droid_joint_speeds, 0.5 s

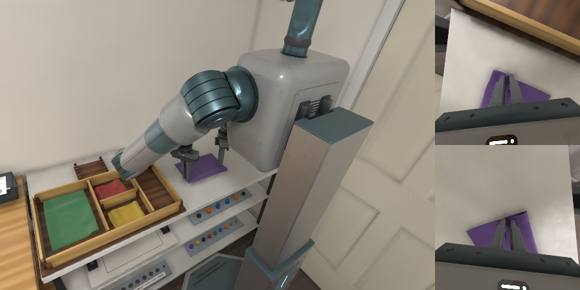R joints 52 39 -95 100 58 -67 8, 464 -195 11, -7 5 -100, -86 51 8, 12. L joints 38 19 -75 92 47 -86 8, 458 31 9, -8 -5 -100, 87 49 -10, 11. Torso joints 929. Base. Camera -319 550 855, 62 -56 -56, -60 -79 12

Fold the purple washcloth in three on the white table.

[0.00, 0.00, 0.00, 0.01, 0.00, -0.01, 0.01, 0.94, 0.00, 0.00, -0.01, 0.02, -0.02, -0.02, 0.03, 0.93, 0.000, 0.000, 0.000, 0.000]
